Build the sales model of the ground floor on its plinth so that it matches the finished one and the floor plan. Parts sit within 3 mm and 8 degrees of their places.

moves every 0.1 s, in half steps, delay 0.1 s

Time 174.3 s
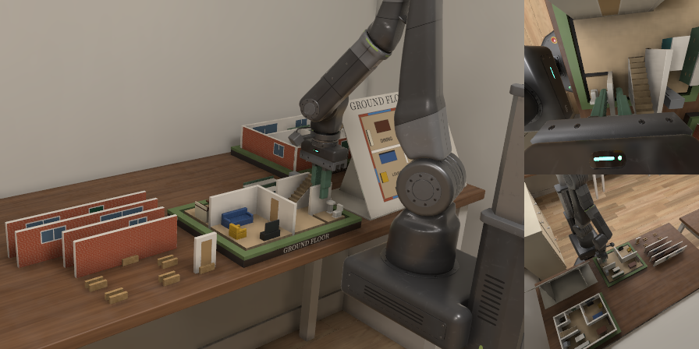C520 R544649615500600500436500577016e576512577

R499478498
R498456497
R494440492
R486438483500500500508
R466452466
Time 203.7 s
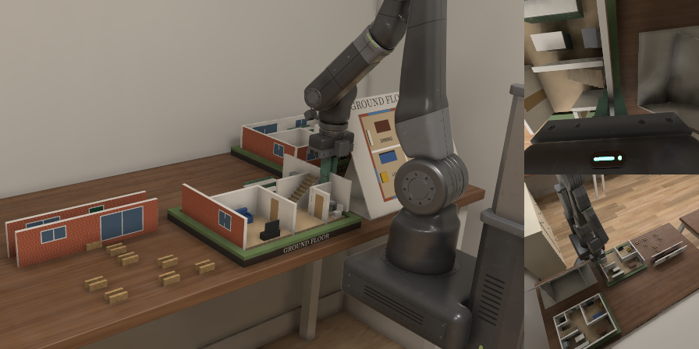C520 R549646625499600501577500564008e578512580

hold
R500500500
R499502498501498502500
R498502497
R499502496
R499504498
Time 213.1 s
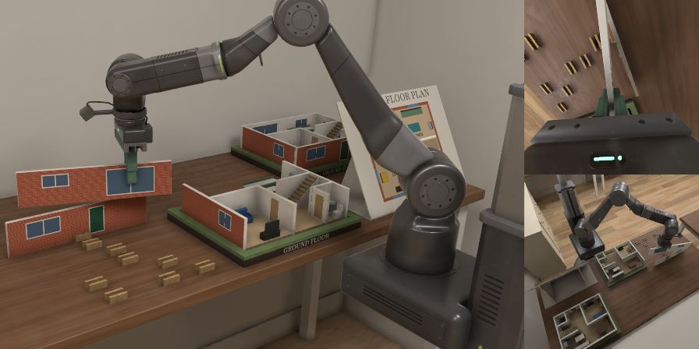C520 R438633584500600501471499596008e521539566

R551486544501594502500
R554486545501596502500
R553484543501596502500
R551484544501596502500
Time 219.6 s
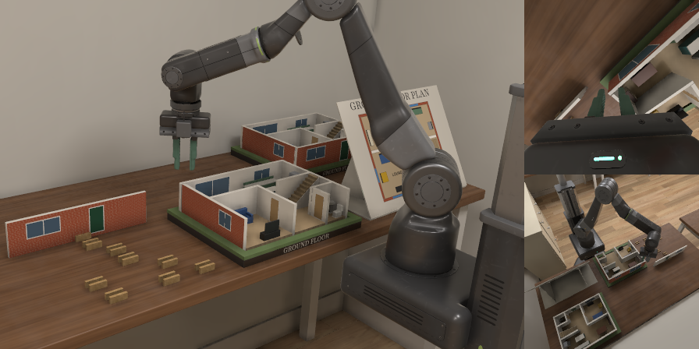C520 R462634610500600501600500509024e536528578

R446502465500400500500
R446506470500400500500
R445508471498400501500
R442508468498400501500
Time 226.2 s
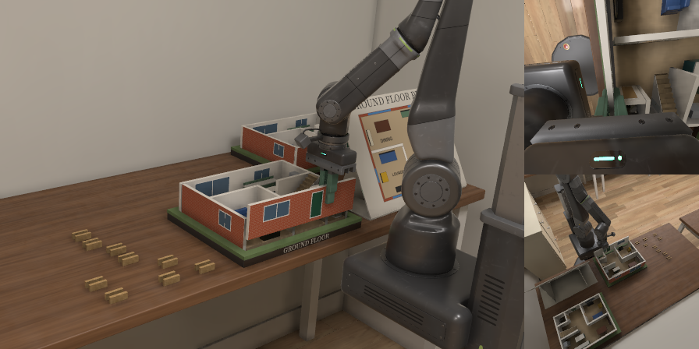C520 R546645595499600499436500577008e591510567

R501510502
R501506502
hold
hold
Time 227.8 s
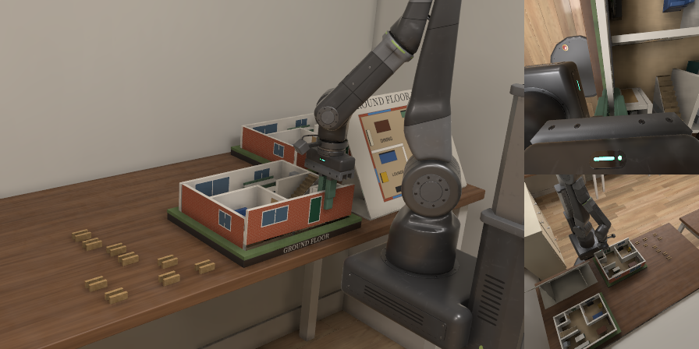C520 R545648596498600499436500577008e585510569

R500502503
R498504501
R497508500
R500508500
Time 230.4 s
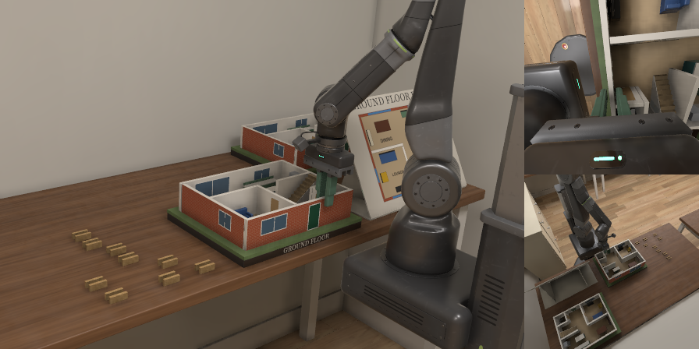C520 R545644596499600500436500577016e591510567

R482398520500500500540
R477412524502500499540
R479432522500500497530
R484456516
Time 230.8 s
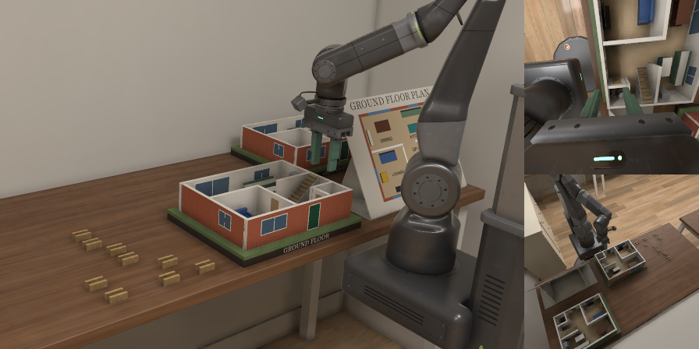C520 R542623600499600500436499577052e607511562

R491474509
hold
hold
R500500500
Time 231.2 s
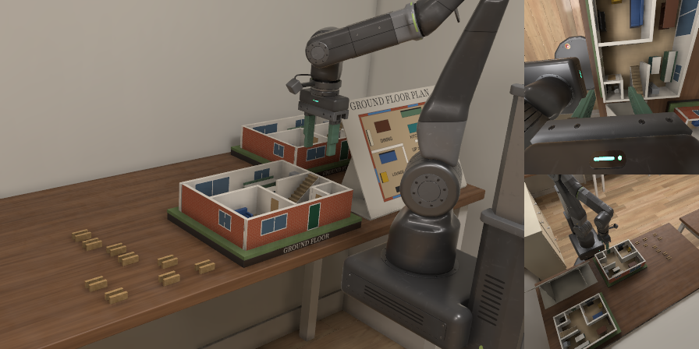C520 R540616602500600500436500577060e608511562

hold
hold
hold
hold
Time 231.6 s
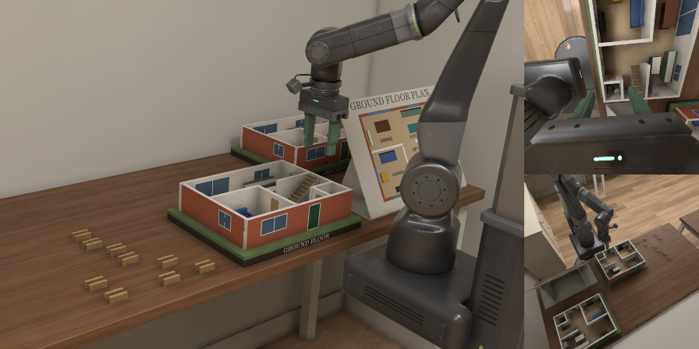C520 R540616602500600500436500577060e608511562

hold
hold
hold
hold
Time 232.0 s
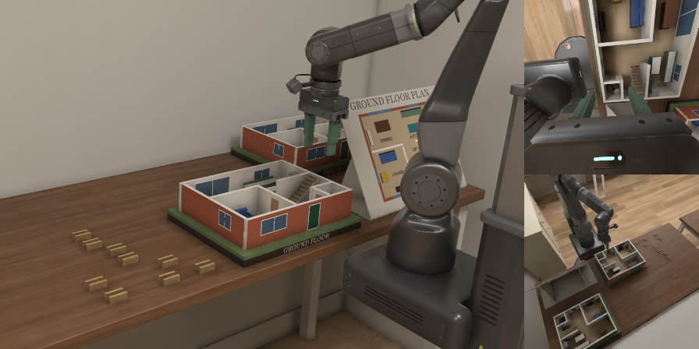C520 R540616602500600500436500577060e608511562

done
